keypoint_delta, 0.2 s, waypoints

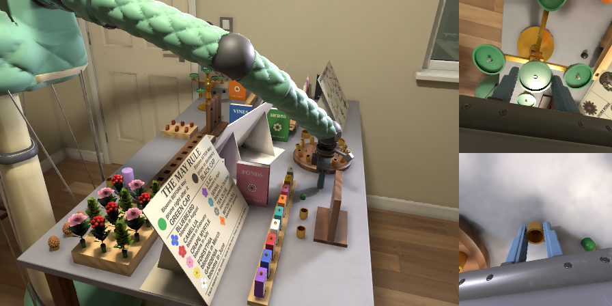R 346 725 1128, 0 100 0, -28 0 -96, 26. L -120 519 1983, 0 100 0, 96 0 -28, 54. Base. Camera 750, 0 47 88, 100 0 0

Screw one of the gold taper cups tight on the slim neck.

R500500500498501492503500508 L500504500491499502508499497 B500500500
